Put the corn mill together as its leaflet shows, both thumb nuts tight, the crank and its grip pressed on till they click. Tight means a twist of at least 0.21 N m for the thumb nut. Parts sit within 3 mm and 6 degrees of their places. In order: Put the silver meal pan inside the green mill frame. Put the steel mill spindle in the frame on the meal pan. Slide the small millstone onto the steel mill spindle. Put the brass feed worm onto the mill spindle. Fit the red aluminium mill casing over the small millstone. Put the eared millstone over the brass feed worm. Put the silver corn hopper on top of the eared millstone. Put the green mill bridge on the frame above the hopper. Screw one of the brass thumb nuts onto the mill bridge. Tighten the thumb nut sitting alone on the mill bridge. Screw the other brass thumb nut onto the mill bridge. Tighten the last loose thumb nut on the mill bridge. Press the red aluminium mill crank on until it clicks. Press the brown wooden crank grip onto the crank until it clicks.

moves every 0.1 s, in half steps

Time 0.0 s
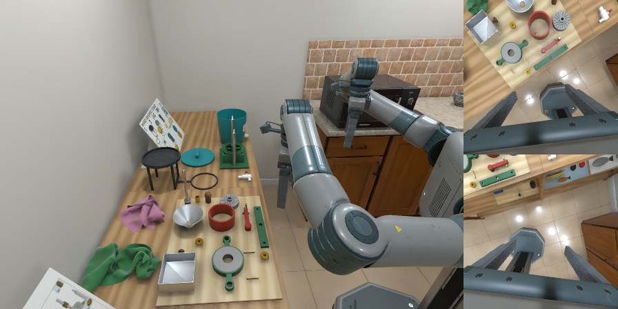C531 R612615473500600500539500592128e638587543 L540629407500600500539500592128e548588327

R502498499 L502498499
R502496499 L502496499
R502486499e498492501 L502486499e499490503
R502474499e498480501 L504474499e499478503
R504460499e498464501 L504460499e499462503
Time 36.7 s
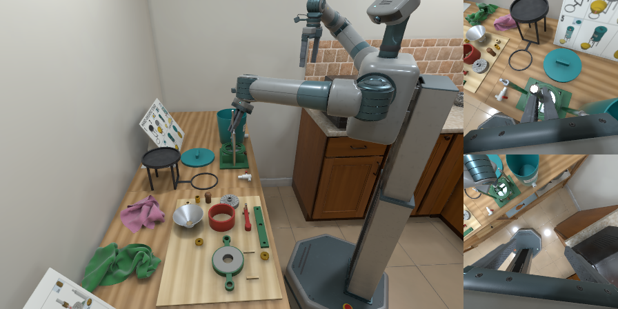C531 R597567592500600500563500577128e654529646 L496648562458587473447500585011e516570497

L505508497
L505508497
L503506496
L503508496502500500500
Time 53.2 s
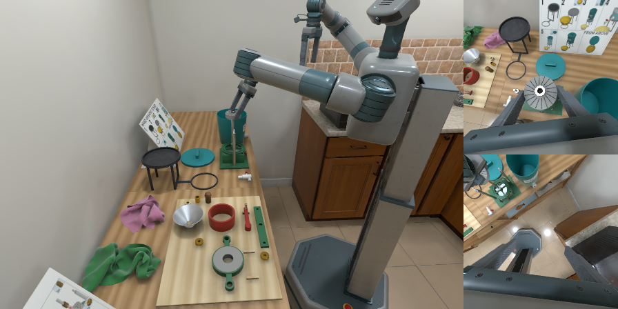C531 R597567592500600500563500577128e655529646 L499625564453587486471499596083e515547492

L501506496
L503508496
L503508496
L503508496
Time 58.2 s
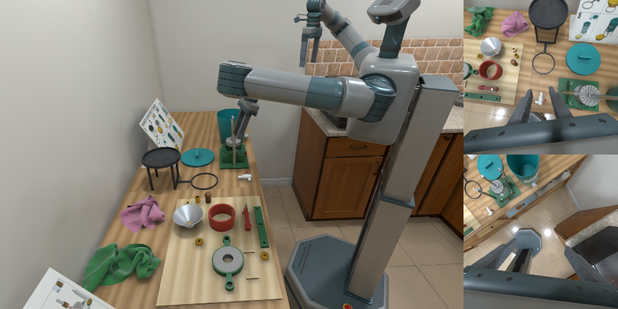C531 R597567591500600500563500577128e655529646 L502632513467594491471499596043e501548443

L431538383502498490500
L425552390502498490500
L424566400502500490500e512542393
L421578405501500492500e514544405
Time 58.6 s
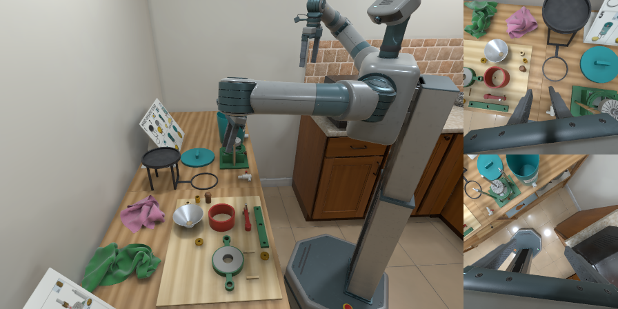C531 R597567591500600500563500577128e655529646 L489641496473596492470500596043e502554421

L420586411503500492500e515546421
L419590417503500492500
L418592419503500492500
L418590423503500492500
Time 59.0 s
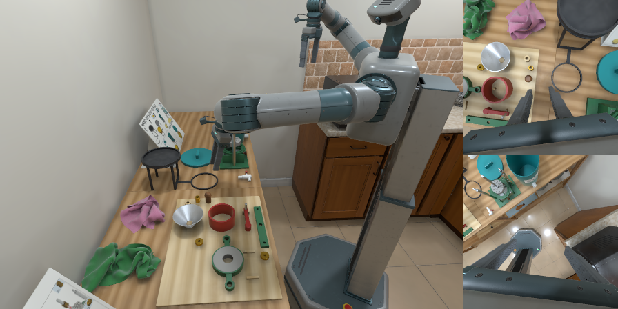C531 R597567591500600500563500577128e655529646 L476656483478597493470500596043e505561409

L419588426503500492500
L422582432503500492500
L431576438503500494500
L449564455501500496500
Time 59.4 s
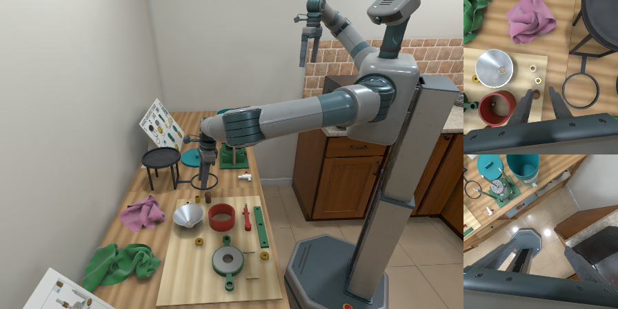C531 R597567591500600500563500577128e655529646 L463670472483598495470500595043e506569403

L467552470
L484534487
hold
L500504498
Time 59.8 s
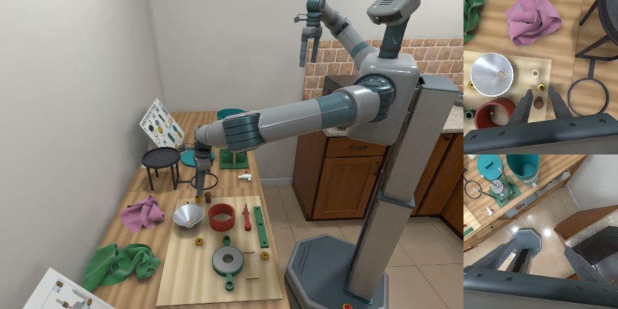C531 R597567591500600500563500577128e655529646 L460675469483598494470500595043e507572404

hold
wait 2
L502498500
L502498502
L503498505
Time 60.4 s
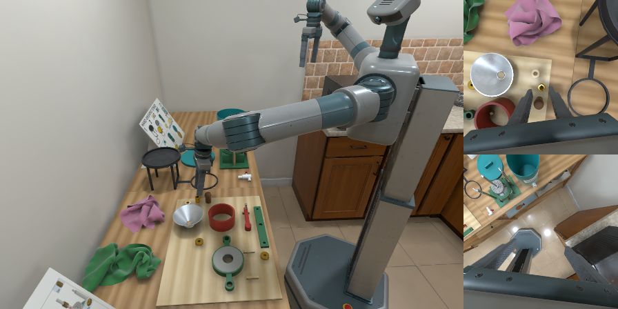C531 R597567591500600500563500577128e655529646 L460675469483598494470500595043e507573404

L504498503
hold
hold
L502510500502500500500
L500524502
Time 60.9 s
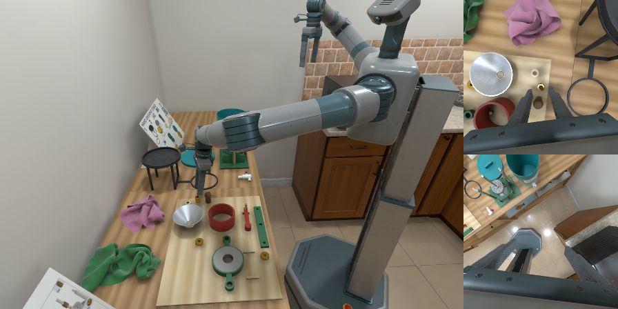C531 R597567591500600500563500577128e655529646 L460676469483598495470500595043e506573404

L497540504e494518521
L494550501
L494550501
L494546499
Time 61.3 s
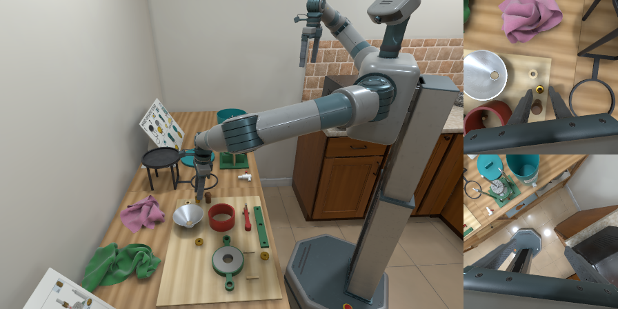C531 R597567591500600500563500577128e655529646 L459683470483598495470500595043e506576407

L496536499
L496528497
L498518498
L500508500
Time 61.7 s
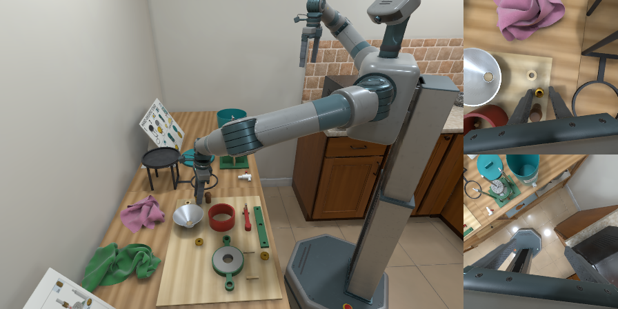C531 R597567591500600500563500577128e655529646 L458689470483598495470500595043e506579409

hold
L502500500500500500460
L502498498500500500460
L502498498500500500471
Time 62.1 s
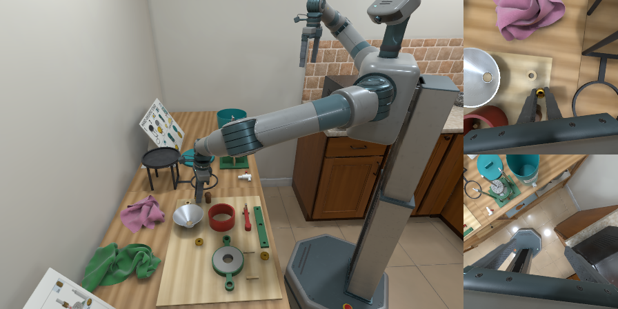C531 R597567591500600500563500577128e655529646 L458689470483598495470500595020e506579409

hold
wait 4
L502480500
L504462501
L505436507
